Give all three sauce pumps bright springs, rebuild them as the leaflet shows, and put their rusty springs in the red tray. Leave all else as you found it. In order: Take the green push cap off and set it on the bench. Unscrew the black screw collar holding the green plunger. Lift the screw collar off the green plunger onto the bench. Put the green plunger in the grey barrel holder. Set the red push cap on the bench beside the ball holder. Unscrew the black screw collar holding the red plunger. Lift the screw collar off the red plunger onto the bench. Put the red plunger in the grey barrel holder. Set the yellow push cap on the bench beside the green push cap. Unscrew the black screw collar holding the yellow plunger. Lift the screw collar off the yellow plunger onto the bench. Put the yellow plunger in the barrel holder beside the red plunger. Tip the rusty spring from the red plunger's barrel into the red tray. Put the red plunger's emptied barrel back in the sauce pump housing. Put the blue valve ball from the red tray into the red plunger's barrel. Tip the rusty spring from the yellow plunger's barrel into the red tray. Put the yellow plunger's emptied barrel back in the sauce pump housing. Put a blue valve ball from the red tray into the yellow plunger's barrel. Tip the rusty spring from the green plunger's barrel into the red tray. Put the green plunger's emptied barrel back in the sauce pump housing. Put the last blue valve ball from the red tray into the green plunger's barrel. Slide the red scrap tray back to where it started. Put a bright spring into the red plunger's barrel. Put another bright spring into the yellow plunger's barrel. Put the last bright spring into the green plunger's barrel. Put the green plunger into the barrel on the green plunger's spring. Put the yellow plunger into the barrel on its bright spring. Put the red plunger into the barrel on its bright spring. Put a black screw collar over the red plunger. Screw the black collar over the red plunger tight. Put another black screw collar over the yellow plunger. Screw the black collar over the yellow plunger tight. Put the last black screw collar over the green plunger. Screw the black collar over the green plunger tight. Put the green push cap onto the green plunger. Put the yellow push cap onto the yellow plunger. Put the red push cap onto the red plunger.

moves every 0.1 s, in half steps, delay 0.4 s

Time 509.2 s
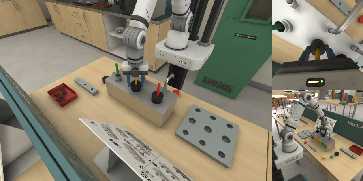C545 R500604363496600501600504497052e536478415

R500500500500502500500
hold
hold
hold
R502480499500494500500
R503460501500488500500
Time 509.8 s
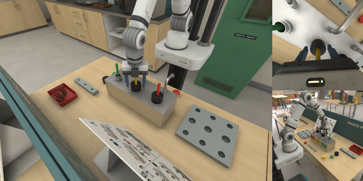C545 R500605363496600501600504495069e536478415

R501436502500484500500
R499420503500478500500
R499412503500476500500
R496416504500474500504
R478438520500472500500
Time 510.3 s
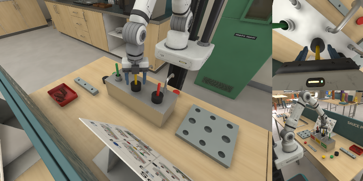C545 R500597363496600500600504503069e539474418

R460464540502470499500
R443486553502466499500
R435496559500464500500
R435500563500464500500
R435500563500464500500
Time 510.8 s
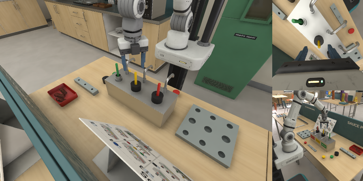C545 R495578368496600499596504528073e543468428

R437500562500464500500
R435502563500464500500
R437508562501464502500
R440516559501464502500
R447528555500464500500
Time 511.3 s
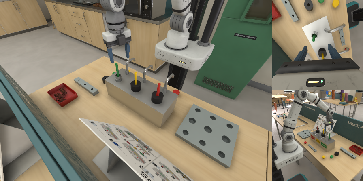C545 R479578383497600498583503556073e538468433

R450542552500464500500
R451556549501464502500
R453566545501464502500
R456572542500464500500
R460574540500464500500
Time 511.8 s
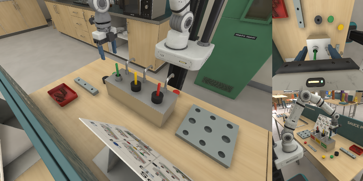C545 R462584400498600496556504583073e527471438

R464574536501468502500
R469574528501472502500
R480570519500478500500
R488566512500484500500
R495564507501490502500
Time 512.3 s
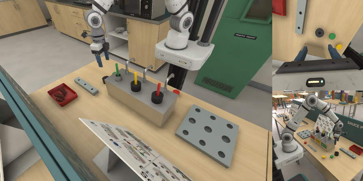C545 R451601411500600496529504596073e515479438

R499564503501492502500
R500562500500492500500
R500556500500494500500
R501546502
R503536501498498501500
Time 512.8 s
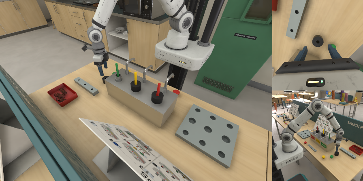C545 R447622414500600497512503599073e502491436

R501530502
R503526501500500500500
R500514500
hold
R500500500
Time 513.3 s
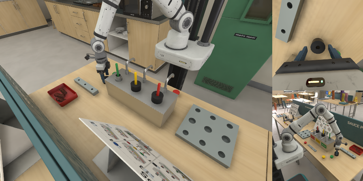C545 R447634415500600496508504600073e496499434

hold
hold
hold
R501498502500498500460
R501496502500498500460
R501496502500498500460
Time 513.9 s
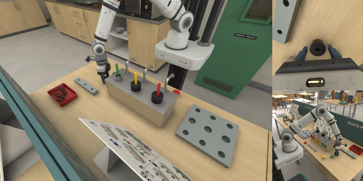C545 R447636414500600496509504600073e495500433

R501498502500500500460
R500500500500500500460
R500500500500500500490
R500500500500500500490
R500500500500500500490
